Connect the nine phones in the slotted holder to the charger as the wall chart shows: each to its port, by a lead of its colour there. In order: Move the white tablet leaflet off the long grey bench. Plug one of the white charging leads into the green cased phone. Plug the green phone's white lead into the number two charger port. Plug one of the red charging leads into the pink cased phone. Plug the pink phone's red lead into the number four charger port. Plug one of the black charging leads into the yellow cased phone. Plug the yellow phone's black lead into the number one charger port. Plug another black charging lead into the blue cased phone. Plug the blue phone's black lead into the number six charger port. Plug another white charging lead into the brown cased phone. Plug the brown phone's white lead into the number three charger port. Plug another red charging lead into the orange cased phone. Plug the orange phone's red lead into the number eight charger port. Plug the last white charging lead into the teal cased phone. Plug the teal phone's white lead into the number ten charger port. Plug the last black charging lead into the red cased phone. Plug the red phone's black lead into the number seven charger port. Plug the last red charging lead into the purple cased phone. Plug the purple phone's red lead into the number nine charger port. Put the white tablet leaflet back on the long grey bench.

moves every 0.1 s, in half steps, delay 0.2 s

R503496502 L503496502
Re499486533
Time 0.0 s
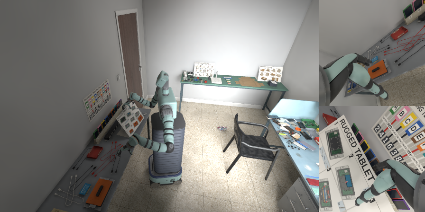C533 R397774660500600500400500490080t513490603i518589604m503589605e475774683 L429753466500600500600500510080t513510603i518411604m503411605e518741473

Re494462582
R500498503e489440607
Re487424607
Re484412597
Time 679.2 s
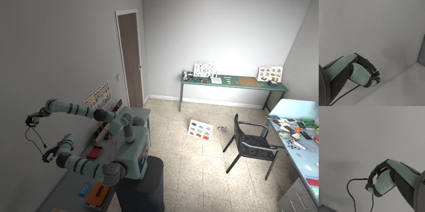C533 R297657441469575442405482527000t515532590i517542591m505537554e390668487 L297730434488531406599500487016t513476604i517448605m504446605e356694408

Lt500497500i500506500m500505500
Lt500496500i500506500m500505500
Lm500505500
Lt499500500
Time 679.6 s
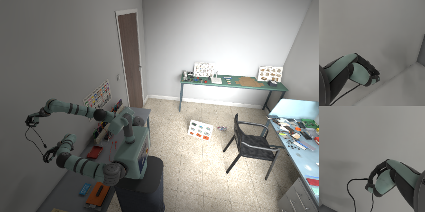C533 R297657441469575442405482527000t515532590i517542591m505537554e390668487 L297730434488531406599500487005t513472604i517455606m504453605e356694408

Lt500493498i500507498m500501499
Lt501485495i499511496m500502498
Lt502480492i499512494m500504497
hold
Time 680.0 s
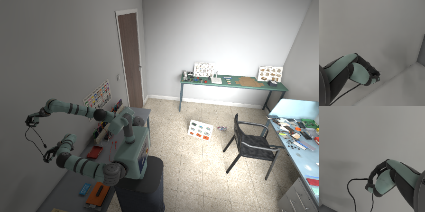C533 R297657441469575442405482527000t515532590i517542591m505537554e390668487 L297730434488531406599500487003t512472604i518458606m504455605e356694408

Lt503481493i499513494m500506497
Lm500507497
hold
Lt503483494i499513495m500506498
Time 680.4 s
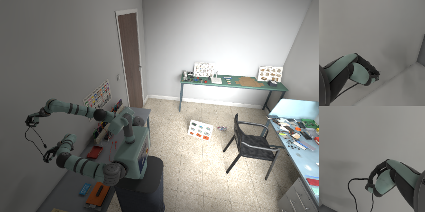C533 R297657441469575442405482527000t515532590i517542591m505537554e390668487 L297730434488531406599500487001t512470604i517457606m503455605e356694408

Lt501492498i500506498m500502499
Lt499500500i501500500m500499500
Lt500501500i501498500m500498500
Lt500501499i500497500m500498500
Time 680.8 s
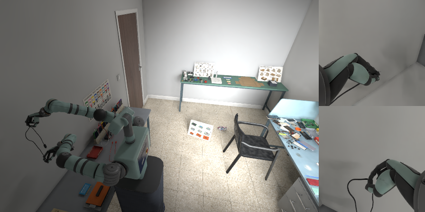C533 R297657441469575442405482527000t515532590i517542591m505537554e390668487 L297730434488531406599500487003t512472605i517457606m503455605e356694408

Lt501501499i500494501m500497500
Lt501502499i500493500m500496499
Lt501509500i500482499m500490500
Li500485498m500489500
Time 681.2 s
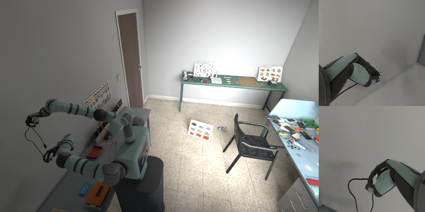C533 R297657441469575442405482527000t515532590i517542591m505537554e390668487 L297730434488531406599500487008t512474604i517454606m503452605e356694408

Lt500505500i500490499
Lt500501500
hold
hold
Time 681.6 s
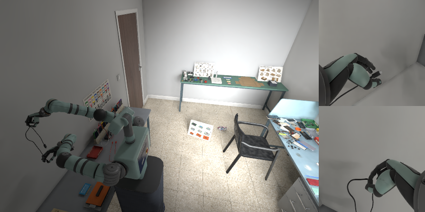C533 R297657441469575442405482527000t515532590i517542591m505537554e390668487 L297730434488531406599500487028t513481604i517441605m503441605e356694408

hold
hold
hold
hold
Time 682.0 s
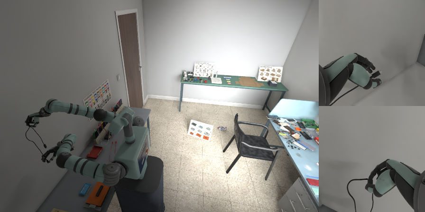C533 R297657441469575442405482527000t515532590i517542591m505537554e390668487 L297730434488531406599500487028t513481604i517440605m503441605e356694408

hold
hold
L506498502t500499500i500501500m501502500
L508500503t500496500i500503500m501504500
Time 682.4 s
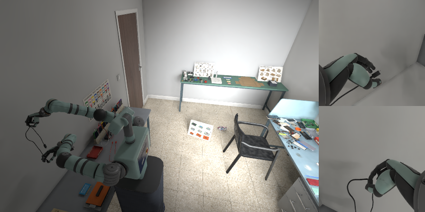C533 R297657441469575442405482527000t515532590i517542591m505537554e390668487 L297730434488531406599500487028t513481604i517440605m503441605e356694408

Lm500504500
Lt500496500i500503500m500504500
Lt500497500i500503500m500504500
Lt500497500i500503500m500504500
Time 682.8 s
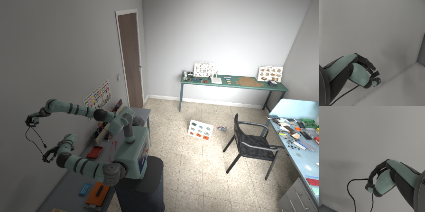C533 R297657441469575442405482527000t515532590i517542591m505537554e390668487 L298731435488531406599500487020t513477604i517443605m503445605e356694408

Lt500497500i500503500m500504500
Lt500497500i500503500m500504500
Lt500497500i500503500m500505500
Lt500497500i500504500m500505500
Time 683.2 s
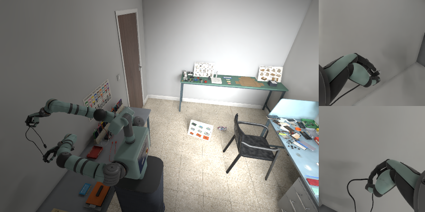C533 R297657441469575442405482527000t515532590i517542591m505537554e390668487 L298731434488531406599500487013t513474604i517447605m504450605e356694408

Lt500497500m500505500
Lt500497500i500504500m500505500
Lt500496500i500504500
Lt499501500i500504500m500500499
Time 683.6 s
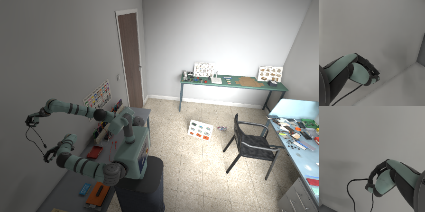C533 R297657441469575442405482527000t515532590i517542591m505537554e390668487 L298731434488531406599500487005t513471604i517451605m503456606e356694408

Lt499499500i500501500m500501499
Lt500492497i500503498m500504498
Lt502484495i500507497m500506498
Lt502480492i500510496m501507497
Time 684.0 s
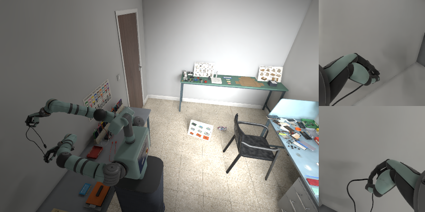C533 R297657441469575442405482527000t515532590i517542591m505537554e390668487 L298731434488531406599500487004t513472605i517453605m503456605e356694408

Lt502483493m501507497
Lt500492497i499504498m500503498
Lt500501500i499500500m499500500
Lt500502500i499499500m500499500
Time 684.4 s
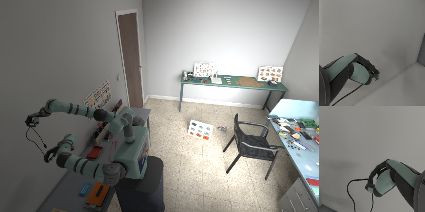C533 R297657441469575442405482527000t515532590i517542591m505537554e390668487 L298731434488531406599500487001t513469604i518454605m504456606e356694408

Lt500502500i500498500m500498500
Lt500502500i500497500
Lt500503500i500496500m500497500
Lt500509500i500491500m500487499
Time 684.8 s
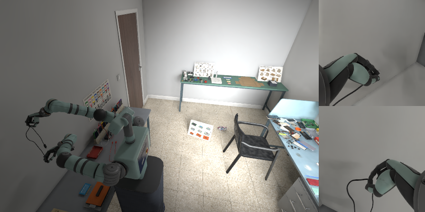C533 R297657441469575442405482527000t515532590i517542591m505537554e390668487 L298731434488531406599500487006t513472604i517452605m503454606e356694408

Li500491500m500487499
hold
Li500496500m500496500
hold
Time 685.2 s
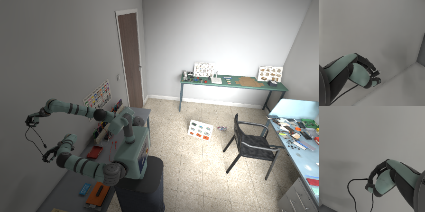C533 R297657441469575442405482527000t515532590i517542591m505537554e390668487 L298731434488531406599500487025t513480604i517442605m503442605e356694408

hold
hold
hold
hold
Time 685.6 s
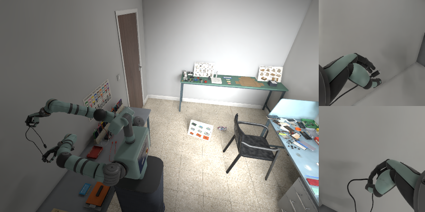C533 R297657441469575442405482527000t515532590i517542591m505537554e390668487 L298731434488531406599500487028t513481604i517440605m503441605e356694408

hold
hold
L505498504t500499500
L507500508t500496500i500503500m500504500
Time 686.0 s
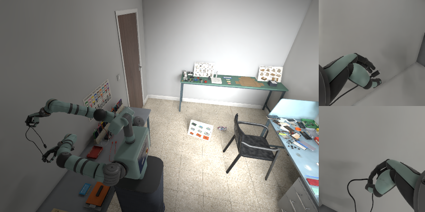C533 R297657441469575442405482527000t515532590i517542591m505537554e390668487 L298731434488531406599500487028t513481604i517440605m503441605e356694408

hold
Lt499496500i500503500m500504500
Lt499497500i500503500m500504500
Lt500497500i500503500m500504500
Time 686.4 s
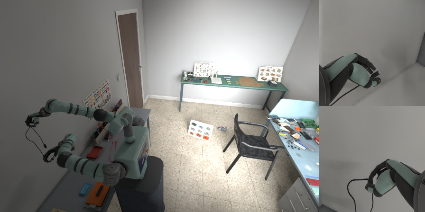C533 R297657441469575442405482527000t515532590i517542591m505537554e390668487 L298731435488531406599500487021t513477604i517443605m503444605e356695409

Lt500497500i500503500m500504500
Lt500497500i500503500m500504500
Lt500497500i500503500m500504500
Lt500497500i500503500m500504500
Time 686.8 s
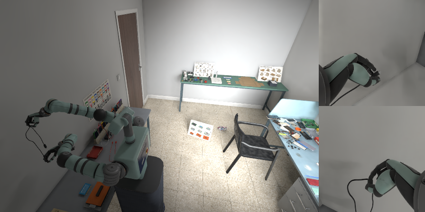C533 R297657441469575442405482527000t515532590i517542591m505537554e390668487 L298731435488531406599500487013t513474604i517447605m503449605e356695409

Lt500497500i500504500m500504500
Lt500497500m500505500
Lt500496500i500504500m500505500
Lt500498500i500504500m500502500
